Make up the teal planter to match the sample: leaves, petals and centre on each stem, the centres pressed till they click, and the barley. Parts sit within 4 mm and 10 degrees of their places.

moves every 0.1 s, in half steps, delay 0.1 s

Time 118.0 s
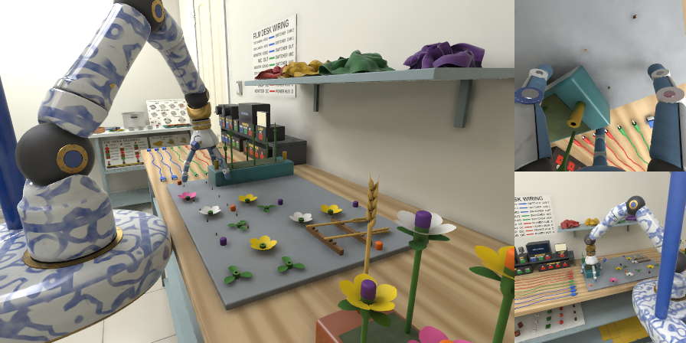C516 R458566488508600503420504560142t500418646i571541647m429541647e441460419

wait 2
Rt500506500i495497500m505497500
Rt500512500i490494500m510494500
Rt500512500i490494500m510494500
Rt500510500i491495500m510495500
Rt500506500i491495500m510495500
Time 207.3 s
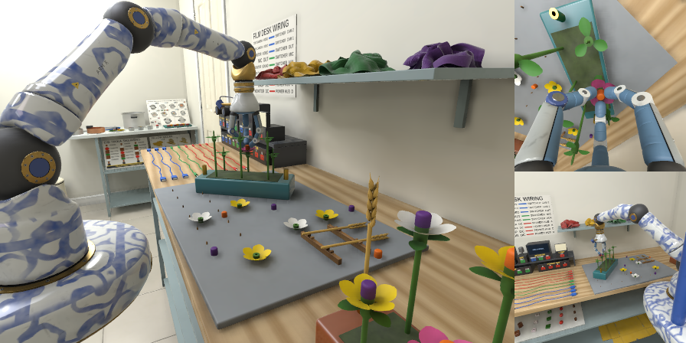C516 R490538475501600499585500552022t500482646i515510645m482511646e436468415

R484430462t500482501i516509501m485508501
R471440436500504502500m491505500
R463464418500504502500i507503500m495503500
R459484407500504500500
R457502405498504500500
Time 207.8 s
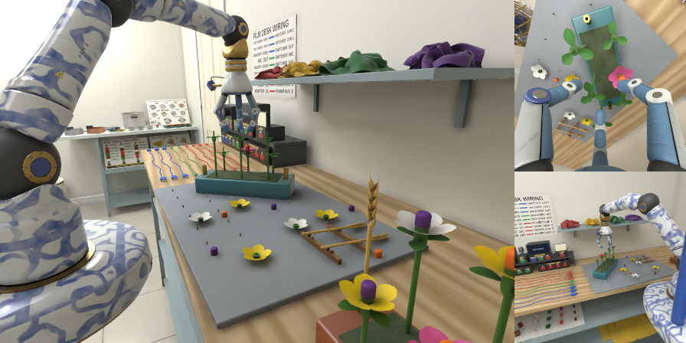C516 R484524460500600501587499549061t500461647i533519647m467519646e426453398

R457518407498504502500
R457530409498506502500
R459540411
R461548415498504500500
R463556418498506502500
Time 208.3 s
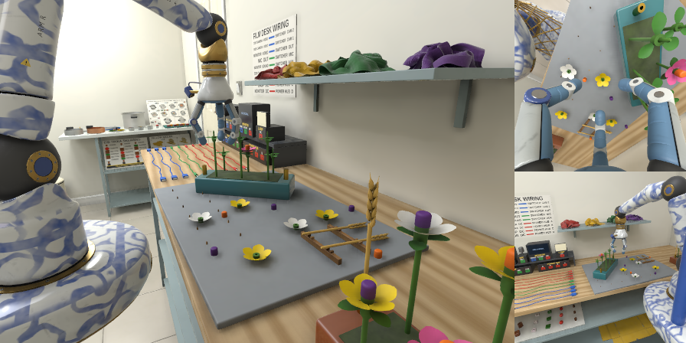C516 R472532435500600501589499546062t500461647i534519646m466519646e418444377

R465562424498506502500
R469570432
R473576442500504500500
R479574458
R488566472
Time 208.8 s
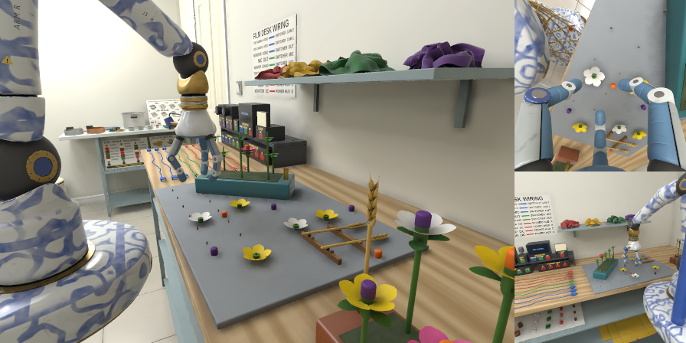C516 R464552416500600501591500541062t500461647i534519646m466519646e416442371

R494552486
R498540494500502500500
R500528498
R500516500500500500500
R500508500
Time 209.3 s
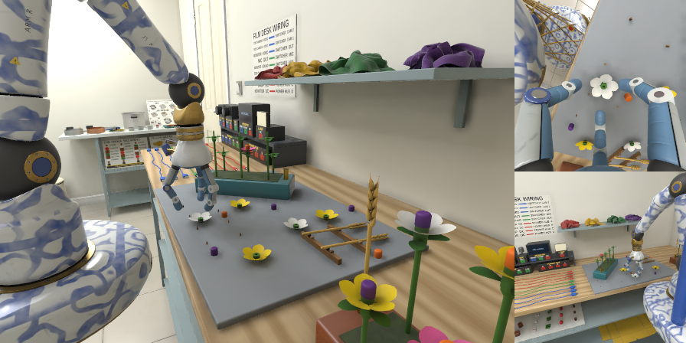C516 R463564414500600500591500541062t500461647i534519646m466519646e419444377

hold
R500500500
hold
hold
R502512502500502500500
R504522504500504500500e504506530
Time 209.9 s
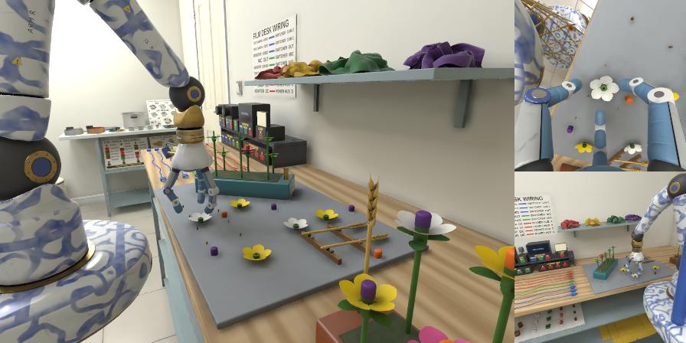C516 R463565414500600500592500540062t500461647i534519646m466519646e420444378

R504522502
R502518500
R500512498
R500504500
hold
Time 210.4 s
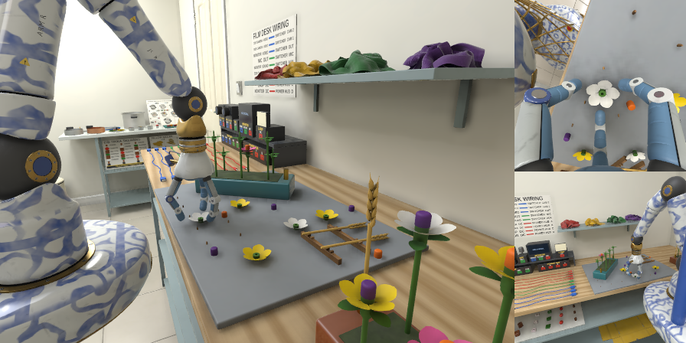C516 R464570414500600500592500539062t500461647i534519646m466519646e421445383

R500500500
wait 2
Rt500506500i496498500m504498500
hold
Rt500506500i496498500m504498500
Rt500506500i496498500m504498500
Rt500506500i496498500m504498500
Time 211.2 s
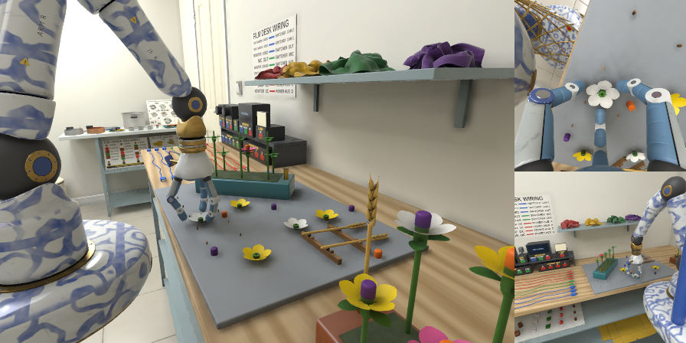C516 R464570414500600500592500539051t500468647i530517646m471517646e421445383

Rt500506500i496498500m504498500
Rt500506500i496498500m504498500
Rt500506500i496498500m504498500
Rt500506500i496498500m504498500
Rt500506500i496498500m504497500
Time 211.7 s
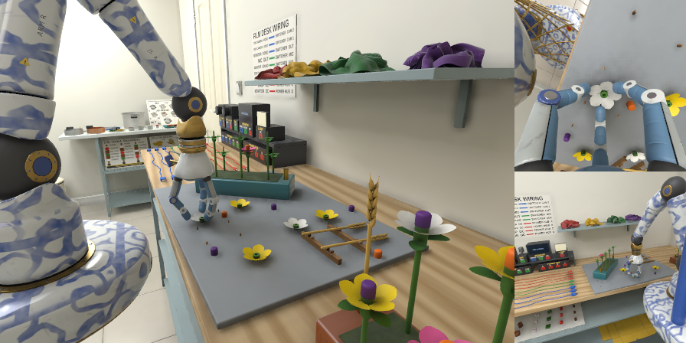C516 R464570414500600500592500539036t500478647i524514646m476514646e421445383

Rt500506500i496498500m504497500
Rt500506500i501500500m500499500
Rt500503500i501500500m500501500
Rt500504498i495497498m505497498
Rt500505497i493496498m507496498
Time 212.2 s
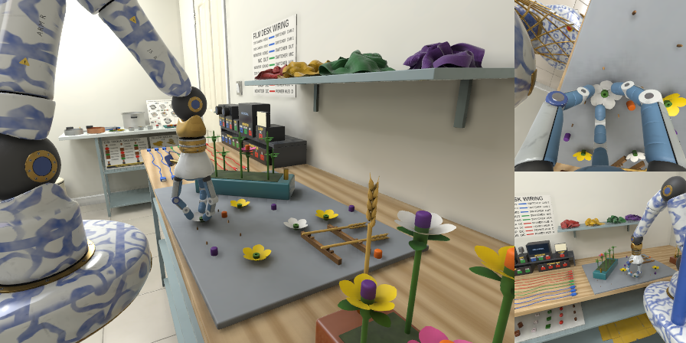C516 R463570414500600500592500539032t500482648i524514647m477514647e421445383

hold
R500490500
R500474502
R502452512500496500500
R504432528498490500500
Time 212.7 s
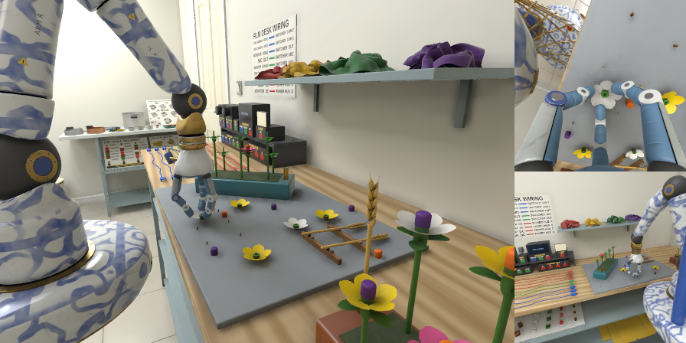C516 R464566415500600500592500540032t500482647i523514647m477514647e419444379

R505420544498486500500
R505420556498480502500
R505422562496476504500
R505422566496474504500
R507424570498474502500
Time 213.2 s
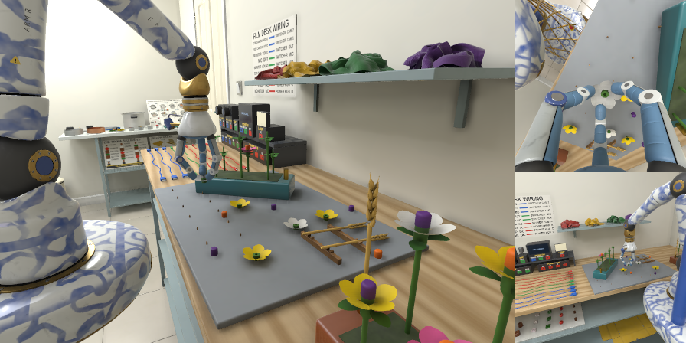C516 R465544428499600498584502555031t500482647i523514647m478513647e417443377

R507426572498472504500
R505428574498472504500
R505430574498474504500
R505430576498474504500
R507436578498476504500
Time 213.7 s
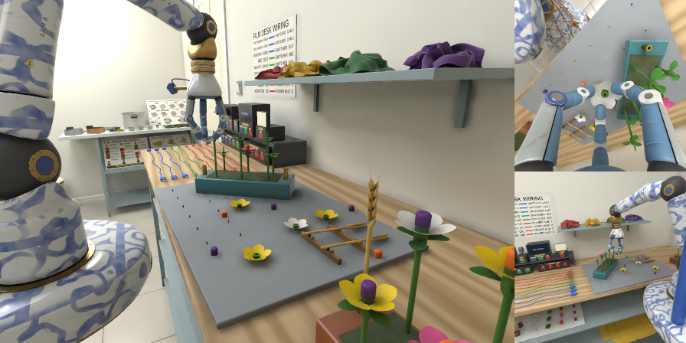C516 R466523447497600495567506574031t500482647i523514647m478513647e419447389

R507450574500482502500
R505468568500486502500
R503494550500490502500
R502520524
R500526506e494504510
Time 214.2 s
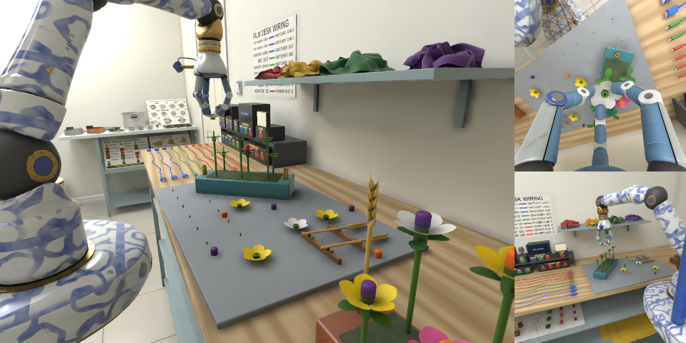C516 R467515464496600493556508583031t500483647i523514647m478513647e424454401

R500520500
R500512502
R500506500
hold
R500500500
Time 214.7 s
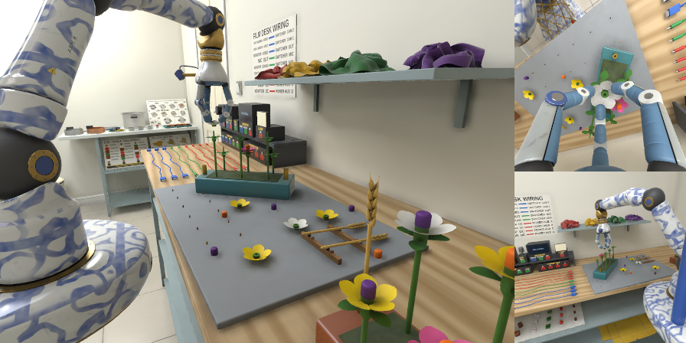C516 R467519464496600494556508583031t500483647i523514647m478513647e423454402

hold
hold
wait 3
R500502498
R498506494500502500500
R498508492
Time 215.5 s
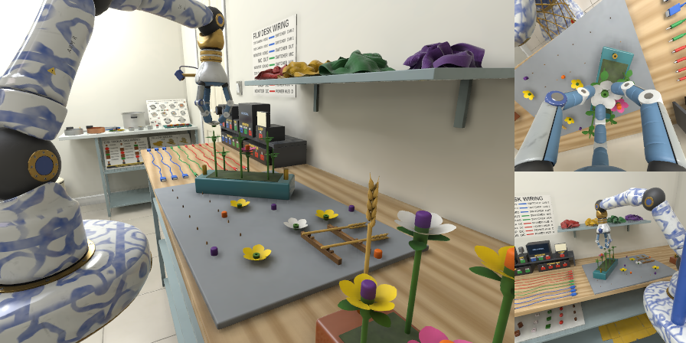C516 R467519464496600494556508583031t500483647i523514647m478513647e423454402

R498508494502502498500
R500510496
R500508498
R500510500
R500510500
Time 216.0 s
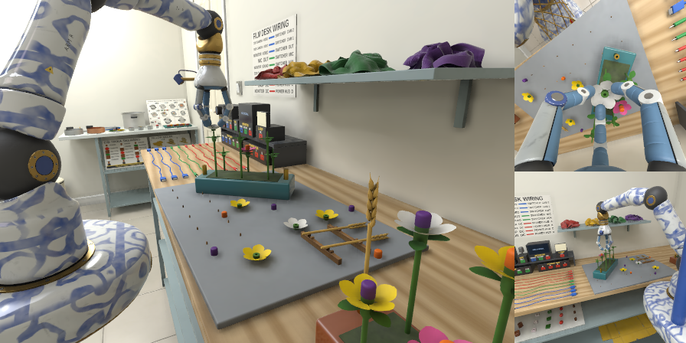C516 R467522463496600495557506582031t500483647i523514647m478513647e422453400

R500510500
R500510500
R500510500
R500510500
R500508498
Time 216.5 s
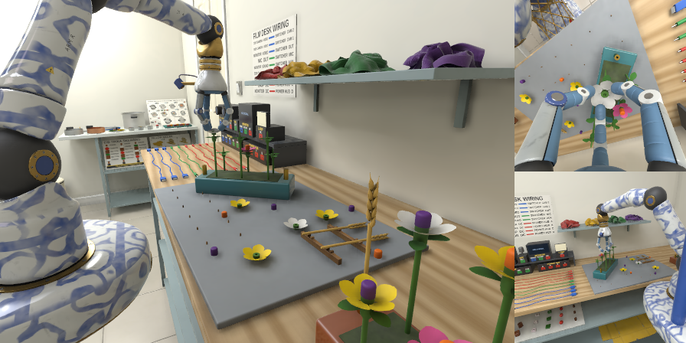C516 R467525463496600495557506582031t500483647i523514647m478513647e422453401

hold
R500500500
hold
R500500500
hold
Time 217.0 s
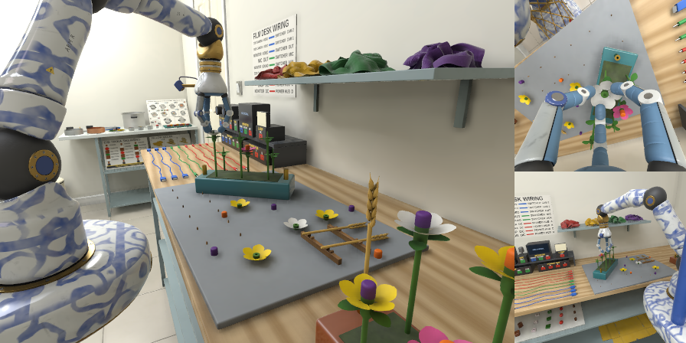C516 R466526463496600495557506582030t500483646i523513647m478513647e422453401

hold
Rt500501499i495497498m504497498
R500498500t500494500i499500499m500500499
Rt500487500i504503499m495503499
Rt500485501i506504500m494504500
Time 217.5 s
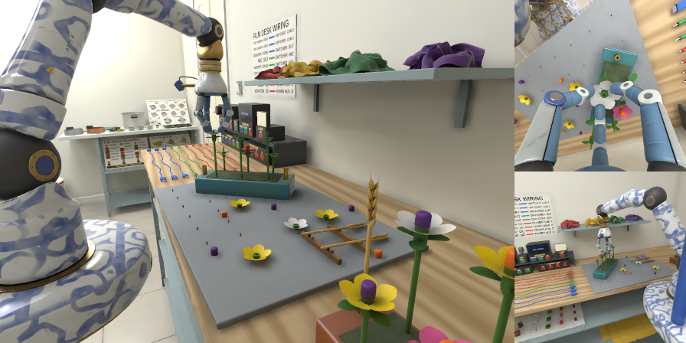C516 R466526463496600495557506582034t500478646i523513646m477513646e422453401

Rt500490500i507504500m493504500
Ri503502500m497502500
Rm499501500
hold
R502488498
R502472498
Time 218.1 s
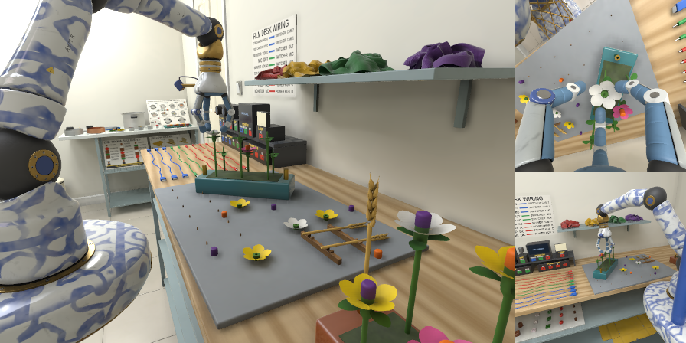C516 R467525463496600495557506582049t500468646i528517646m472516646e422453401

R520464484500498500500
R546468463500494500500
R567486449502490500500
R577508441502488500500
R577526439502486500500
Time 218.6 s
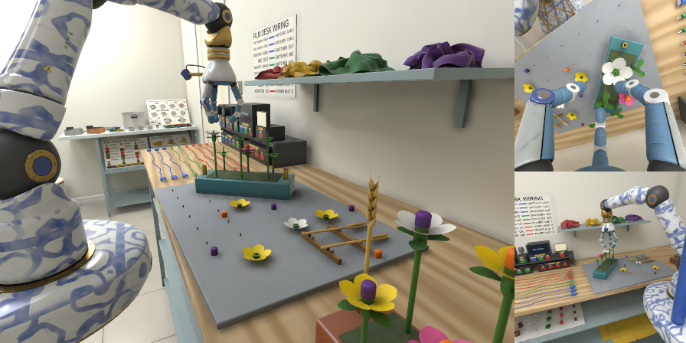C516 R478519454497600496552505585049t500468646i528517646m472516646e427452397

R575536439502484498500
R571544443502484498500
R567554445502484498500
R563564449502482498500
R555572453504482498500
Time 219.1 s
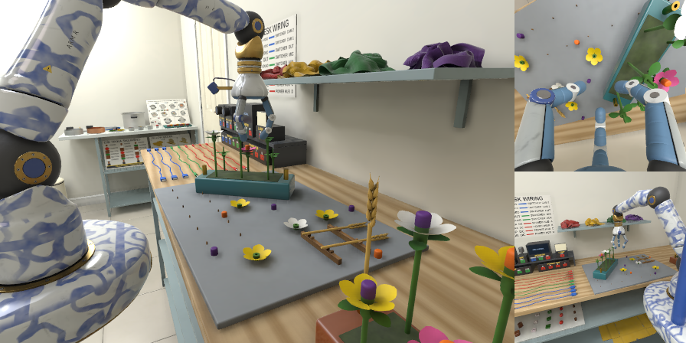C516 R498532439498600497539503592049t500468646i528517646m472516646e436454395

R546580463504486498500e528518510
R536588472502486496500
R524586480500488496500
R512576488502492498500
R504562496502494498500
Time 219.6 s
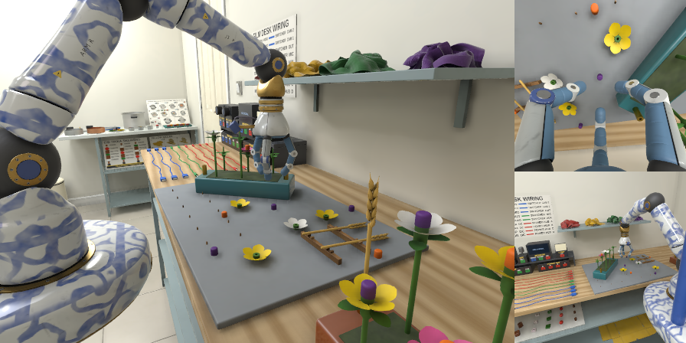C516 R509554430500600499526501596049t500468646i528517646m472516646e444459398

R502548498
R500532498
R498520500
R498512500
hold
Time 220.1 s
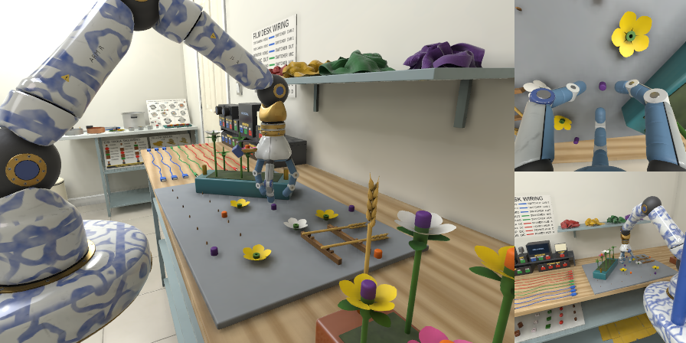C516 R509565430500600500525500597049t500468646i528517646m472516646e446461399

hold
R500500500
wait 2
R500500500
R502508504t500506500i495497500m505497500
R502518506t500511500i491494500m510494500
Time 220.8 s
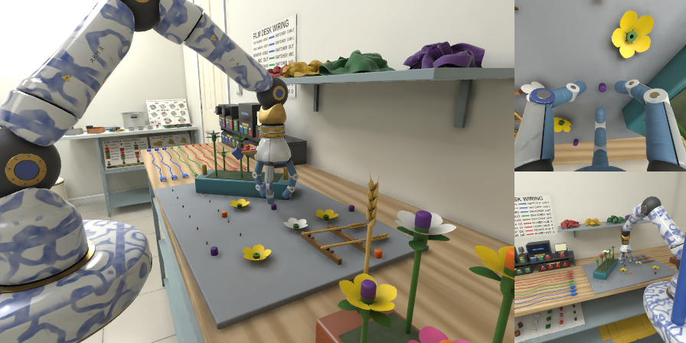C516 R509565430500600500525500597049t500468646i528517646m472516646e447462400

R502524504t500511500i490494500m510494500
R502524502502498502500t500501500i498499500m502499500
R500520500t500504499i494497498m506497498
R500512500500500500500t500503500i497498500m503498500
R500506500t500503499i497498499m504498499
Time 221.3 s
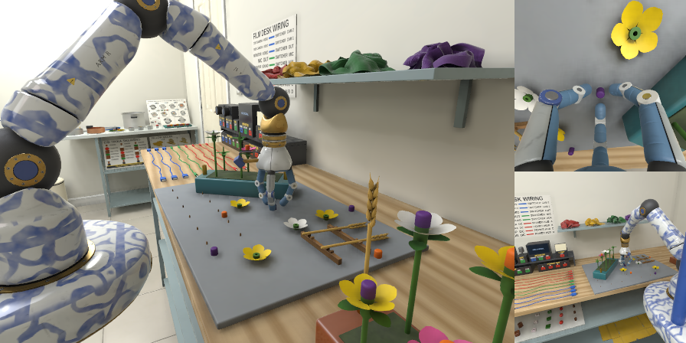C516 R510571431499600500524500597028t500478646i519511646m481511646e449465401

R500502500t500503499i496498499m504497499
Rt500499500i501500500m499500500
Rt500502500i497498499m503498499
Rt500499501i501500501m498501501
Rt500501500i499500500m501499500
Rt500500501i501501502m499500502
Rt500504501i498499501m503499501
Ri497498501m503499501
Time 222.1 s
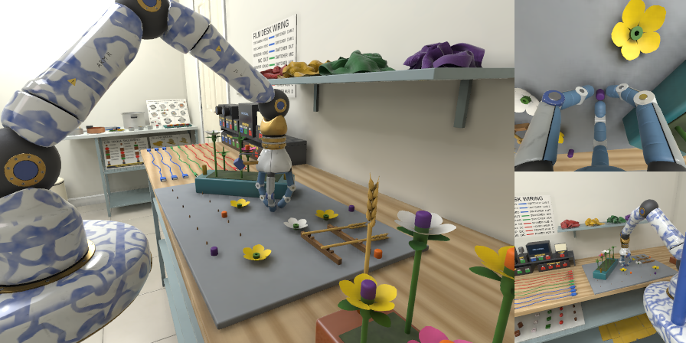C516 R510572431500600500524500597021t500481646i516509646m484509646e449465401

Rt500505500i496497500m505498500
Rt500506500i495497500m505497500
Rt500506500i495497500m505497500
Rt500501499i499500499m501499499
Rt500503498i495497497m505497497
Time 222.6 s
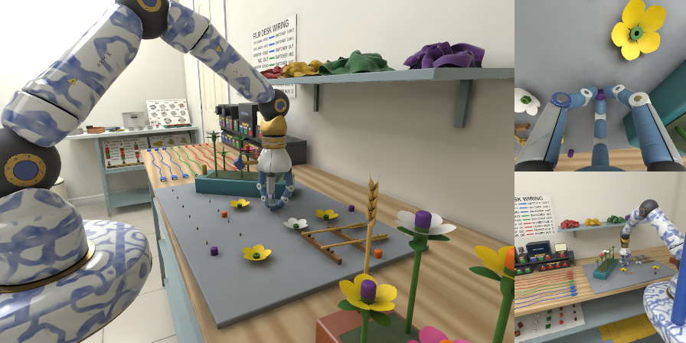C516 R510572431500600500524500597011t500487648i512507648m489507648e449465401

Rt500507496i491495494m510494494
Rt500508496i490494494m511494494
Rm510494494
Ri491495495
R500496500
